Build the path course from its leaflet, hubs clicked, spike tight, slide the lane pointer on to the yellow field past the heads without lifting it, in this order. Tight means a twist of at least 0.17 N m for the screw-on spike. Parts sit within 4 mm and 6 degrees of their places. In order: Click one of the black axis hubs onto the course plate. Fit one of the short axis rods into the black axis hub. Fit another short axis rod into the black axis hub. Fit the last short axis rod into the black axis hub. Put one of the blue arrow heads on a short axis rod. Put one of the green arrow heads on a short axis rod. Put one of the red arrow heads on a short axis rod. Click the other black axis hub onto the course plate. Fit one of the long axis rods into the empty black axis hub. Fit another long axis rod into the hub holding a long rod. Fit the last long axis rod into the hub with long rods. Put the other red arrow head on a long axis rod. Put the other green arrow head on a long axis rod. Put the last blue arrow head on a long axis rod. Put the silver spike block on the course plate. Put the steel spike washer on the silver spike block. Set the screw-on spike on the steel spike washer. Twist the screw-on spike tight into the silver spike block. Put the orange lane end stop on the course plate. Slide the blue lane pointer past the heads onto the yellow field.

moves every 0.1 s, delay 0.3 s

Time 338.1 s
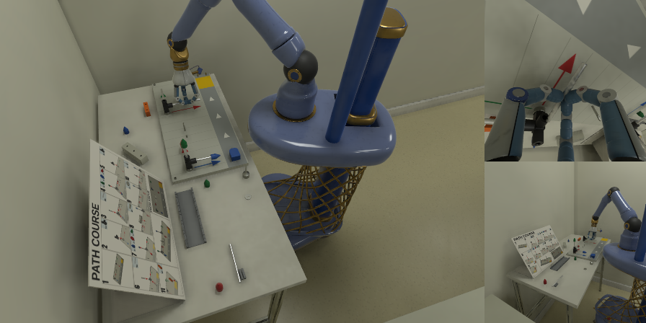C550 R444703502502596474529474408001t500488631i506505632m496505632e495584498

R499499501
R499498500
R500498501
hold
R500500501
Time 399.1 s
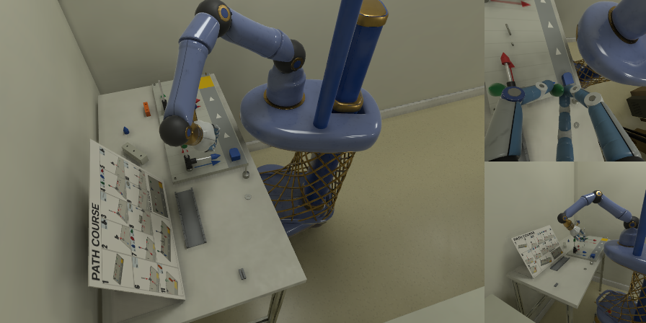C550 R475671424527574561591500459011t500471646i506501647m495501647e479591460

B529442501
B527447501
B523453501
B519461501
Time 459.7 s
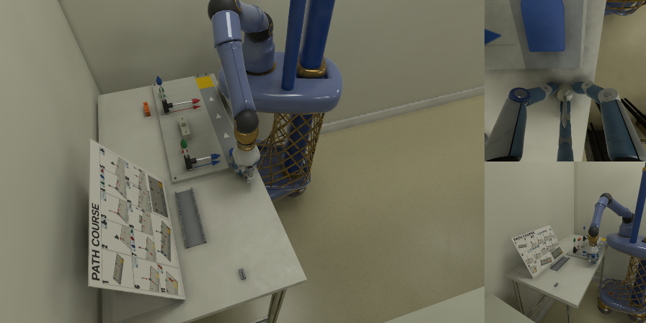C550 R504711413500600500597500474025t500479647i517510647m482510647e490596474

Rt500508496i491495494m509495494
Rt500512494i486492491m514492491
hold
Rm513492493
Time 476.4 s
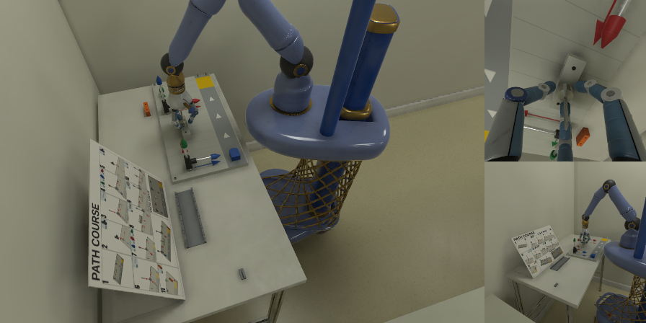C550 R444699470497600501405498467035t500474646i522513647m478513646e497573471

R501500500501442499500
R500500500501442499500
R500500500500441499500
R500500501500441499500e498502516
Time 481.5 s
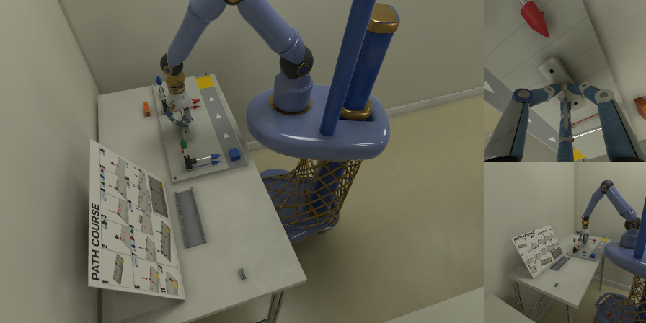C550 R444699470498600501447499585019t500483646i515509647m485510646e497575459

R500499500499559500500t500511496i485491492m512490493
R500499499499559500500
R500499499499559500500
R500499499500558501500
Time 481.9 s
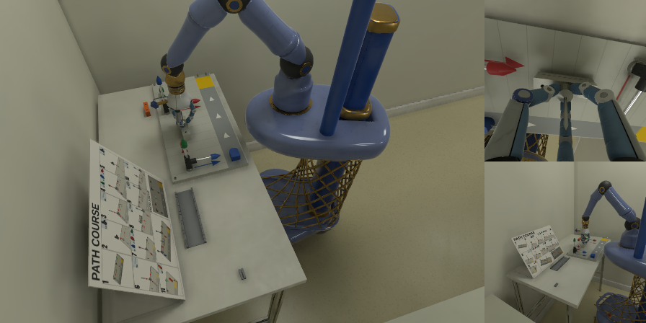C550 R444699470498600500529500596019t500483646i515509647m485509646e497577452

R500499500500558501500
R500499500499559500500
R500499500499559500500
R500499499499553500500
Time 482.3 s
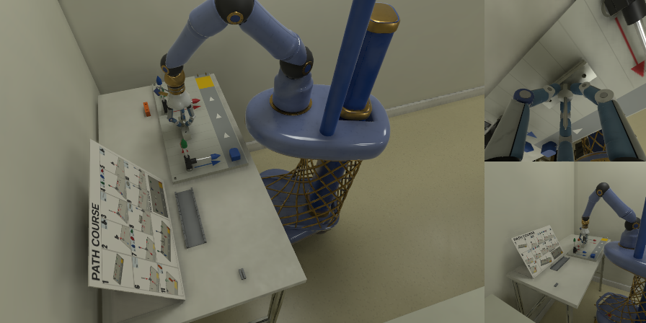C550 R444699470498600501591502541019t500483647i515509647m485509646e498580443

R500499499500533501500
R500499500500512500500
hold
hold
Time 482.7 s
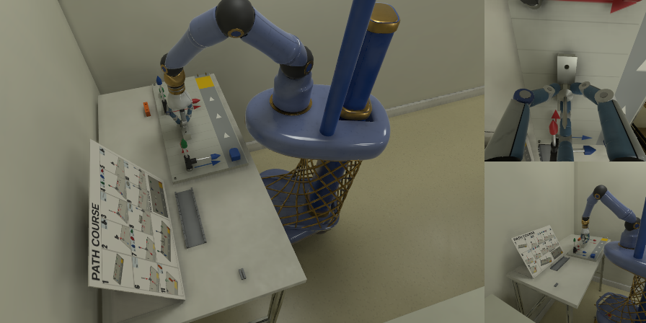C550 R444699470498600501596502472019t500483647i516508647m485509646e498584436

Rt500507497i490495496m507494496
Rt500502499i497499499m502498499
Rt500499500i501500500m499500500
Rt500499500i501500500m499501500
Rt500498500i501501500m499501500
Rt500498500i502501500m498501500
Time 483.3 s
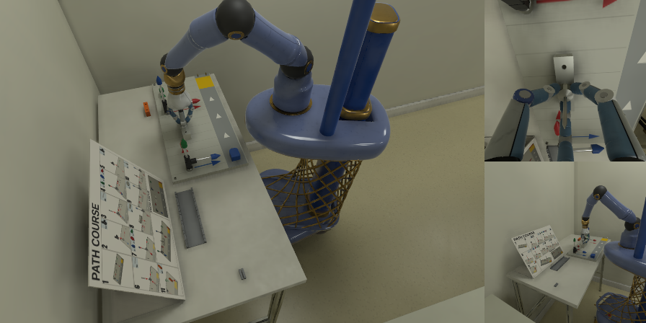C550 R444699470498600501596502470022t500481647i517509648m484510647e498584436

R500500500t500494500i505503499m495503500
Ri505503499m494503500
Rt500496499
hold
Ri500501500m499500500
hold
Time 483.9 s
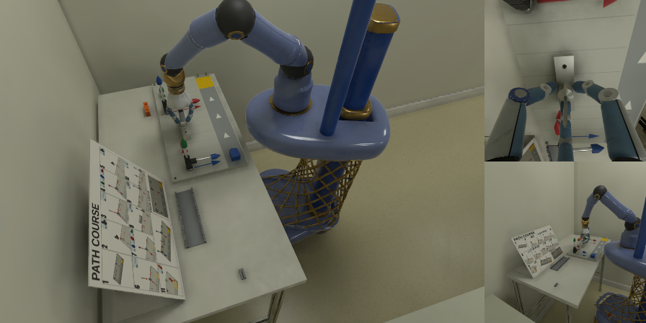C550 R444699470498600501596502471034t500475647i522512647m479513647e498584436

R500500500500495500500
R500500500500474500500
R500500500501453500500
R501500501501443500500e500490516
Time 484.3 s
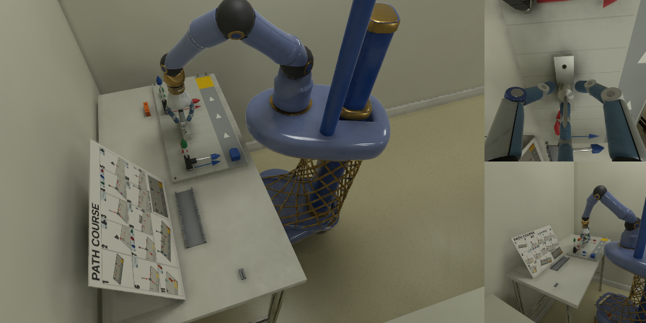C550 R444699470498600501596502473036t500474646i523513647m478513647e498584437

R501499500501441500500
R500499500501441499500
R500499500501441499500
R500500500501441500500
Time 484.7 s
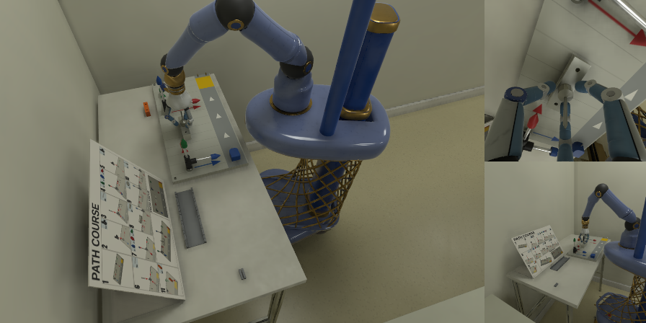C550 R444699470498600501589502546036t500474646i522513647m477513647e498580443

R500500500501442500500
R500500500501442499500
R500500501501441499500
R500499501500441499500
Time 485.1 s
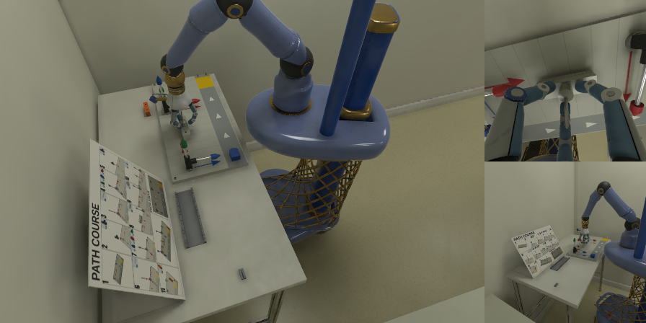C550 R444699470498600501523499597036t500474646i522513647m477513647e497577452

R501499500500441499500
R500500500500441499500
R500500500501442500500
R500500500501442500500
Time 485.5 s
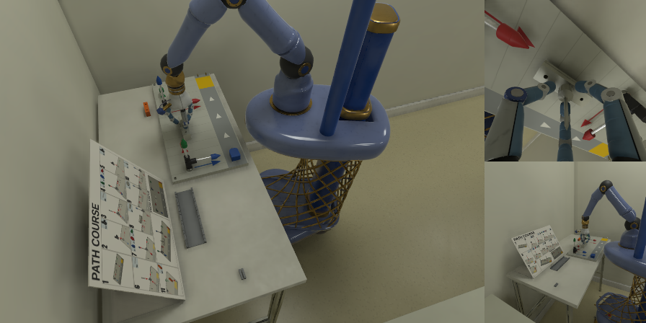C550 R444699470498600501442498581036t500474646i522513647m477513647e497574460

R501500500501441499500
R500500500501441499500
R500500500500441499500
R500500500500442499500
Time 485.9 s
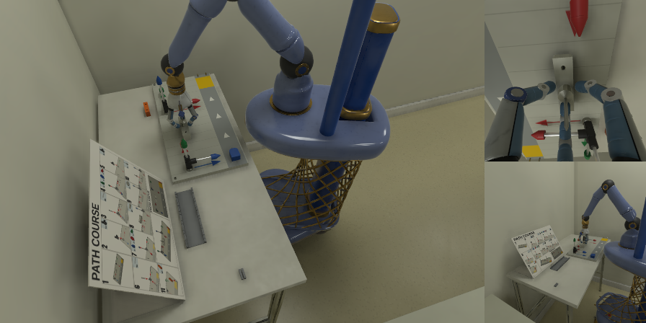C550 R444699470498600501400498509036t500474646i522513647m477513647e497573467

R500499501501442499500
R500500500501441499500
R500500500501441499500
R500500500501441500500
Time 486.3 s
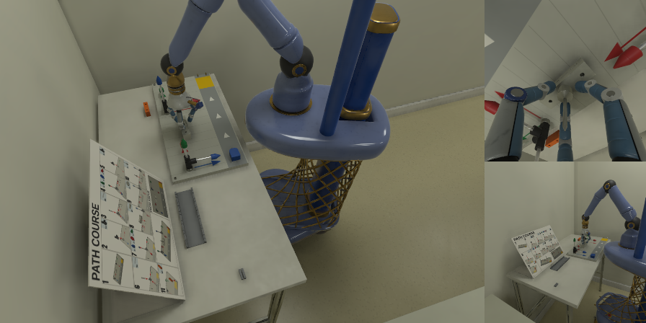C550 R444699470498600501428499431036t500474646i522513647m477513647e496573475

R500500500500442500500
R501500500500442499500
R500500500501441499500
R500500500501441500500e499503514
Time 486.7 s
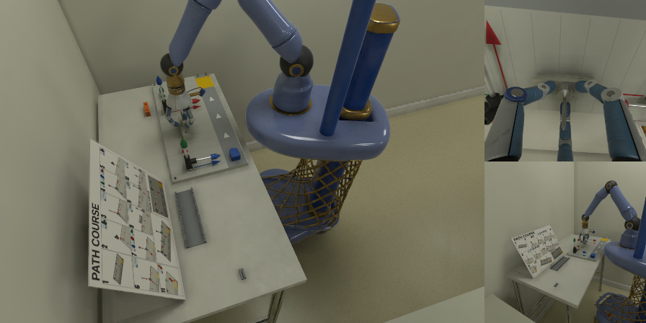C550 R444699470498600501505501400036t500474646i522513647m477513647e496574483

R500500500501441500500
R500500500501441499500
R500500500501442499500
R501500500500442499500
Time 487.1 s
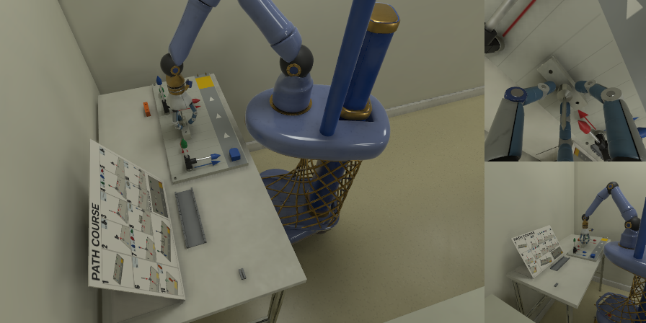C550 R444699470498600501579502439036t500474646i522513647m477513647e495575490

R501499500500447500500
R500500501500467500500
R500500500500488500500
R500500500
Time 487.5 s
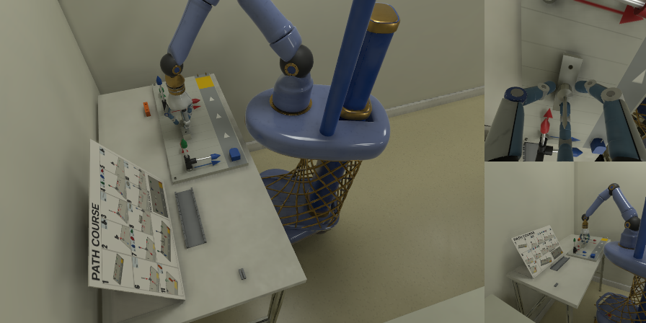C550 R444699470498600501599502516036t500474646i522513647m477513647e495578498

hold
Rt500503500i497498500m503498500
Rt500505500i495497500m504498500
Ri495497500m504498500
Rt500505500i495497500m505497500
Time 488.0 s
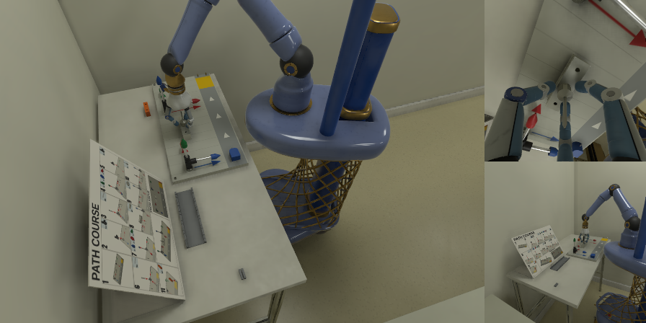C550 R444699470498600501596502527036t500474646i522513647m478513647e494579499

Rt500505500i495497500m504497500
Ri495497500m505497500
Rt500499500i499499499m505497500
Rt500503499i496497498m503498499
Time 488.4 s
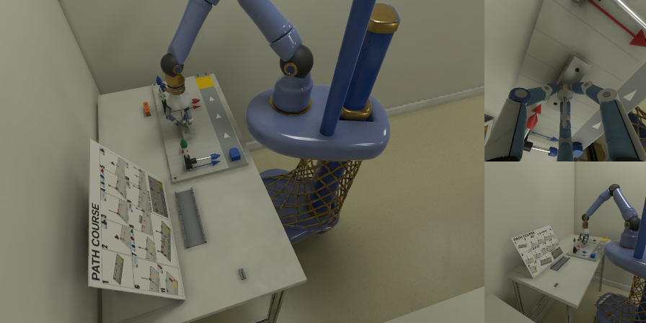C550 R444699470498600501596502527024t500480647i517510647m483510647e494579499

Rt500508497i490494495m508496496
Rt500510496i488493494m509495494
hold
Rm509495495
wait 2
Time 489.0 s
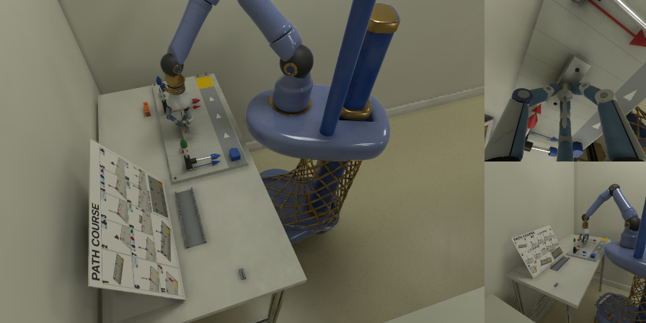C550 R444699470498600501596502526019t500482647i515509647m485508646e494579499

R500500500500524500500
R500500500499547500500
R500499500499558501500
R500499500499559501500t500510495i487492493m511493494
R500500500500559500500t500511495i486492492m512492493
R500500500500559500500i485491492m513492493
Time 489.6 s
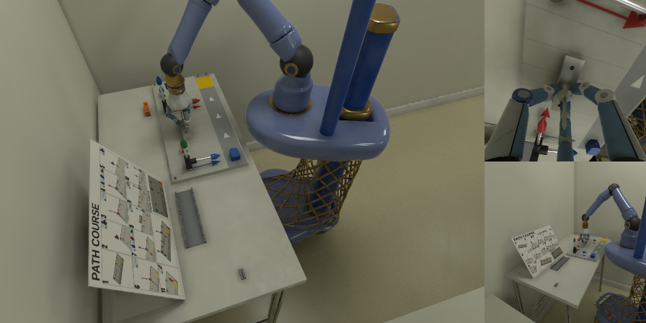C550 R444699470498600500599502484019t500482647i515509647m485509646e495577494

R501499500499559501500
R501499500499559501500
R500499500499559500500i486492493
R500499500499559500500
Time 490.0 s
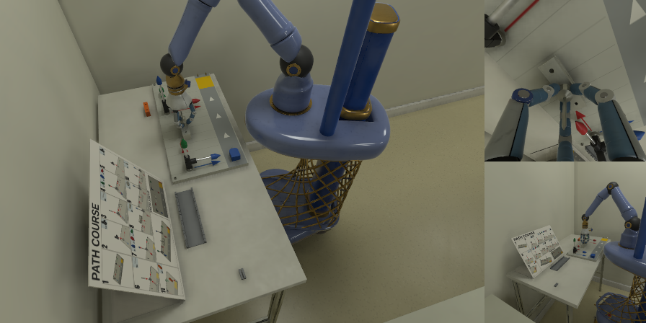C550 R443699470498600501552502415019t500482646i515509647m485508646e495575486

R501499500499559500500
R501499500499559500500
R501500500500559500500
R501499500500559501500
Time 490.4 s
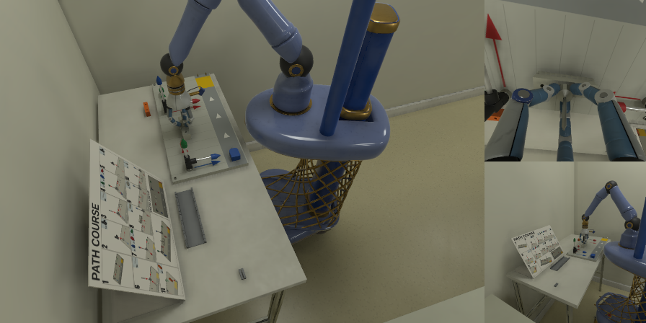C550 R443699470498600500469500405019t500482646i515509647m485508646e496574479

R501499500499559501500
R501499500499559501500
R501500500499558500500e502502478
R501500500499558500500
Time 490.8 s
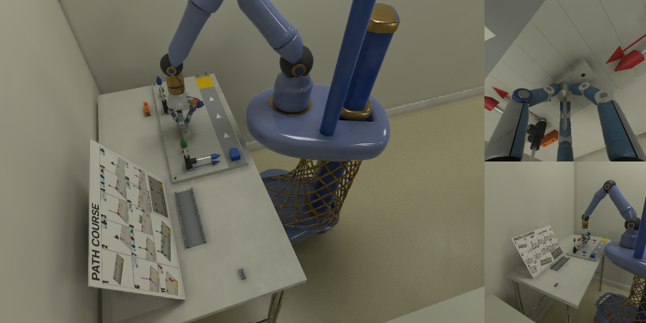C550 R443699470498600501408498461019t500482646i514509647m485509647e496573472

R501499500499559500500i486491492m513491492
R501499500500559500500
R501500499500559500500
R501499499499559501500
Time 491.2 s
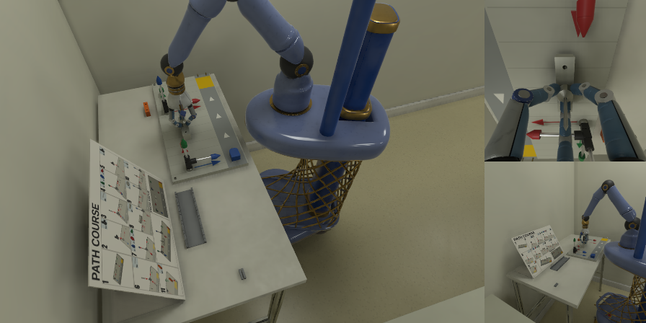C550 R443699470498600500410498544019t500483646i515509647m485509647e497574463

R500499499499559501500
R500499499499559500500
R500499499500559500500
R500499499500558501500
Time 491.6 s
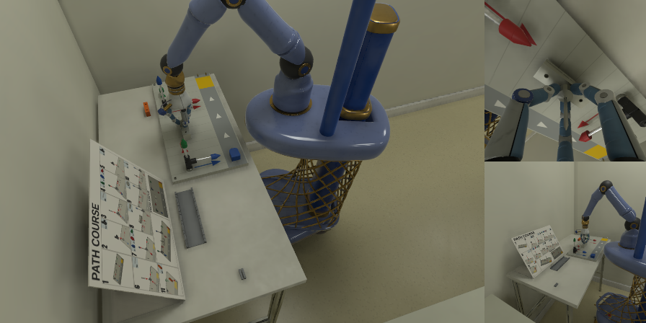C550 R444699470498600500475499597019t500482646i515509647m485509646e497576456

R500499499499558501500
R500499500499559501500
R500499500499559500500
R500499499499559500500
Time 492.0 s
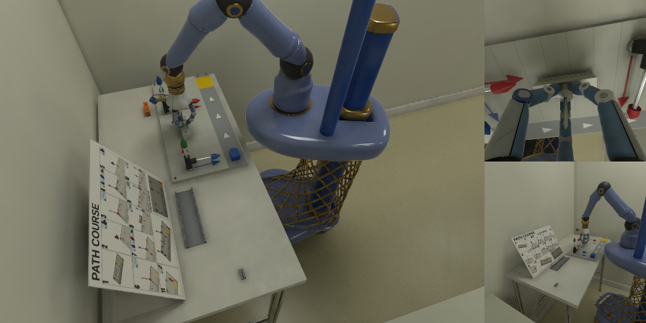C550 R444699470498600501556501583019t500483646i515509647m485509646e498579448

R500499499499559500500
R500499499499555500500
R500499500500535500500
R500499500500513500500i484492492m512490493
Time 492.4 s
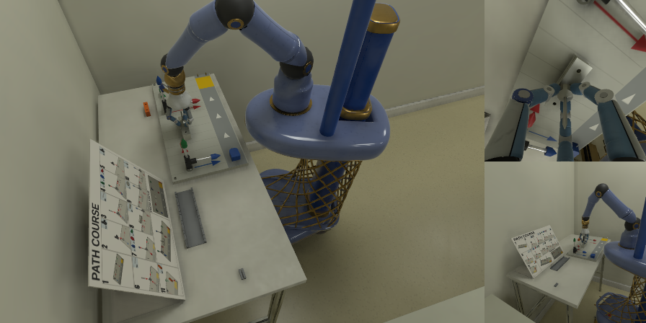C550 R444699470498600500599502511019t500482646i515509647m485509646e498583439

R500499500500502500500
Rt500509496i486493493m510491494
Rt500507497i489494494m509493495
Rt500503499i496498498m503498498
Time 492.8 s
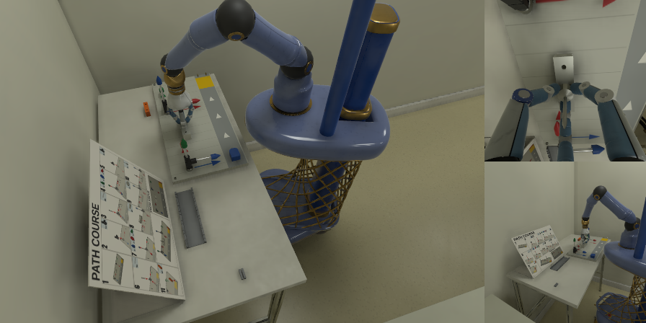C550 R444699470498600501595502470019t500482646i515509647m485509646e498585436

Rt500499500i501500500m500501500
Rt500499500i501500500m499501500
Rt500498500i501501500m499501500
Rt500498500i502501500m498501500
R500500500t500495500i506503500m495502500
Rt500495500i506503499m495503500
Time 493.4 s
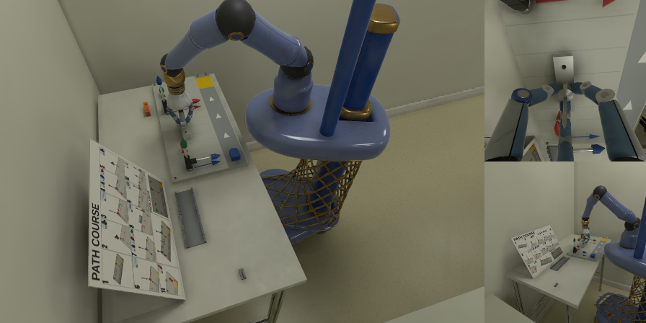C550 R444699470498600501595502470024t500480647i518510648m484510647e498585436

Ri504502499m496502500
hold
R500500500500496500500
R500500500501476500500m499500500
R500500500501455500500
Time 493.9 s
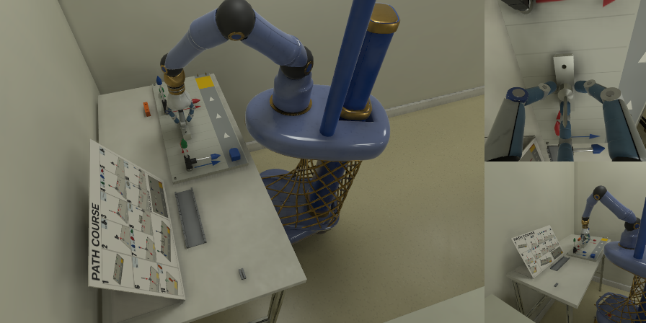C550 R444699470498600501595502470035t500475647i523513647m479512647e498585436

R501499500501444500500
R501499500501441499500
R500500501501441499500e498491518
R499500501501441500500
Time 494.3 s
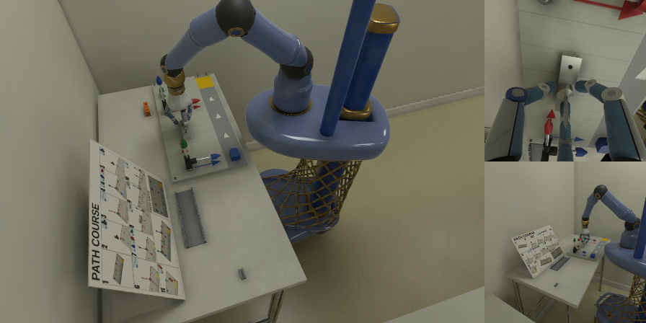C550 R444699470498600501599502513036t500475647i523513647m478513647e498581441

R500500500500441500500
R501499500501441499500
R500499500501441499500
R500500500501441499500
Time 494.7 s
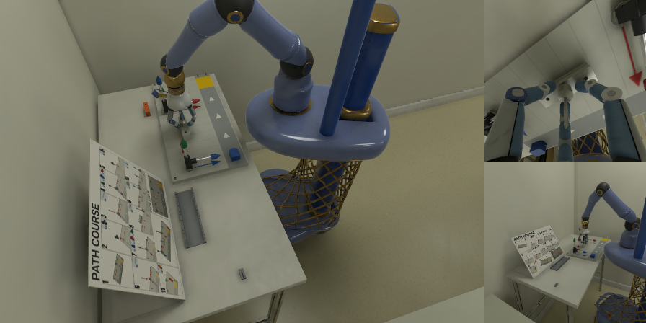C550 R443699470498600501555500583036t500475647i523513647m478513647e497578450

R500500500500442499500
R500500500500442499500
R500499501500441500500
R501500501501441500500
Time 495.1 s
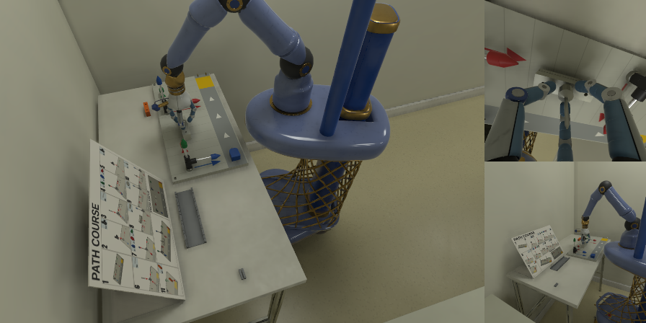C550 R444699470498600501473498596036t500475647i523513647m478513647e497575458

R501500500501441499500
R500500499501442499500
R499499500501442499500
R500500501501441499500
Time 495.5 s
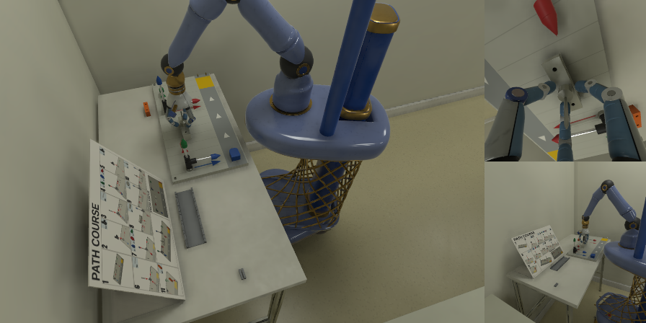C550 R444699470498600501409497542036t500475647i523513647m478513647e497574466

R500500500500441499500
R500500500500442499500
R500500500501442500500
R501500500501441500500
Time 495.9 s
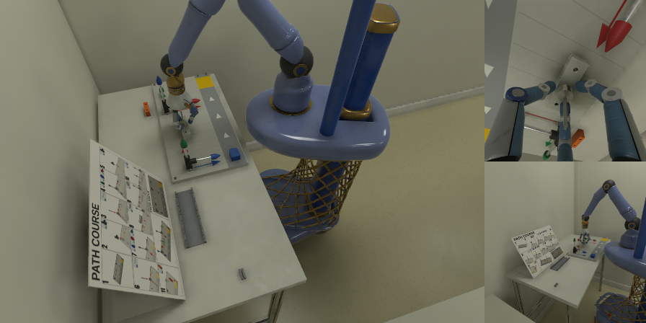C550 R444699470498600501409499459036t500475647i523513647m478513647e496573473

R501500500501441499500e499501515
R500500500501441499500
R500500500501441499500
R500500501500442499500
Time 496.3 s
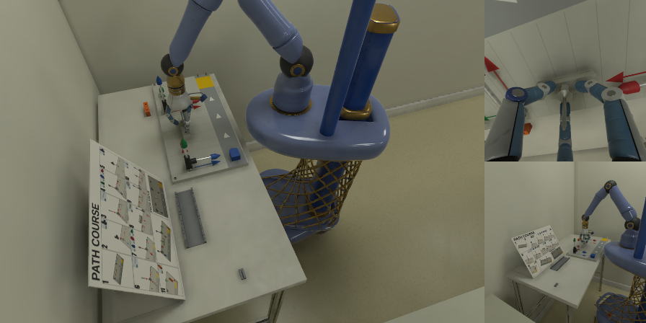C550 R444699470498600501471500404036t500475647i523513647m478513647e496574480

R500500500500442499500
R500500500501441500500
R500499500501441500500
R501500500501441499500
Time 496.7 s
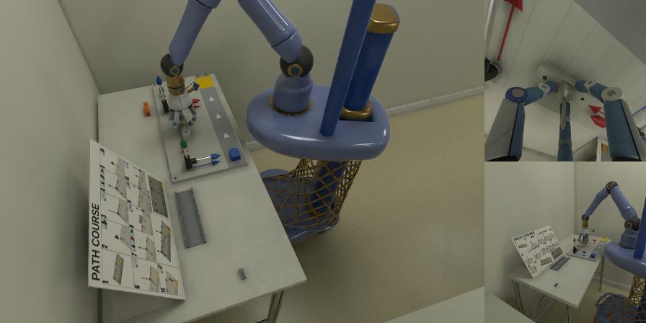C550 R444699470498600501553501415036t500475647i523513647m478513647e495575488

R500500500500441499500
R500500500500445500500
R500500500500465500500
R500500500
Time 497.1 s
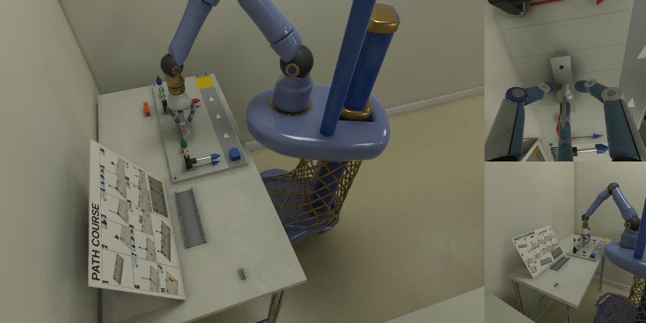C550 R444699470498600501599502485036t500475647i523513647m478513647e494578496

hold
hold
Rt500503500i498499500m503499500
Rt500506500i496498500m504498500
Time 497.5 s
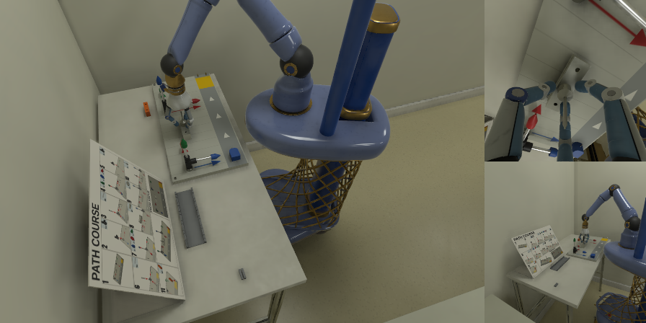C550 R443699470498600501596502526036t500475647i523513647m478513647e494579500

Ri496498500m504498500
Rt500506500i496498500m504497500
Rt500506500i496498500m504498500
Rt500501500i496498500m504498500
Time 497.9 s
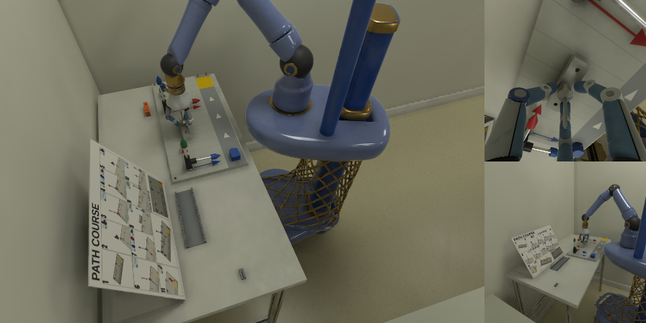C550 R443699470498600501597502526028t500479647i520511647m481511647e494579499

Ri496498500m505498500
Rt500504498i499499499m502499499
Rt500514494i488493493m512493493
Rt500523488i477487484m523487484
Rt500528484i470483478m530483477
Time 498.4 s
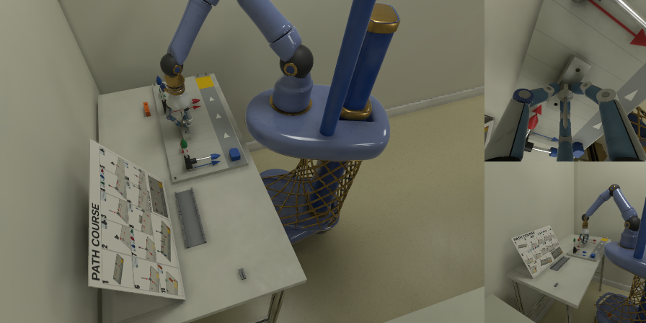C550 R443699470498600501597502526022t500481647i517509647m484509647e494579499

Ri471483479m529483478
Rt500526485
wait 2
R501499500500524500500
R501499500500548500500
R501499500499560501500
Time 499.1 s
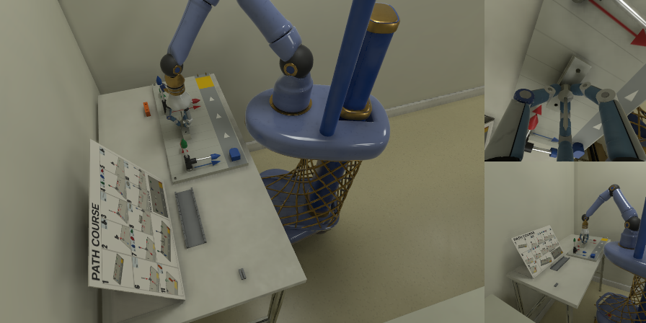C550 R443700470498600501597502526018t500484646i515509645m486508646e494579499

R501499500499561501500
R501499500499561500500e503493476
R501499500499561500500
R502499500500561500500
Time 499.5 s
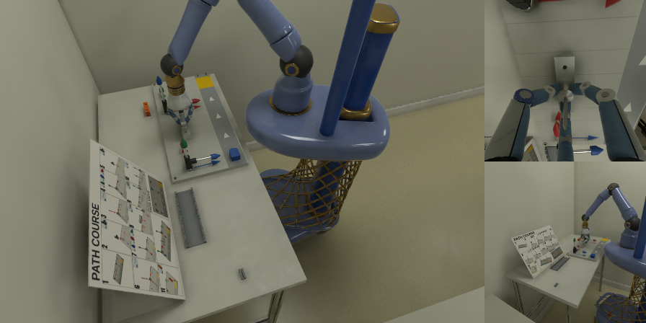C550 R443700470497600500588502452018t500484646i515508645m486509646e495576492

R502499500500561500500
R501499499499561500500
R501499499499561501500
R501499499499561501500
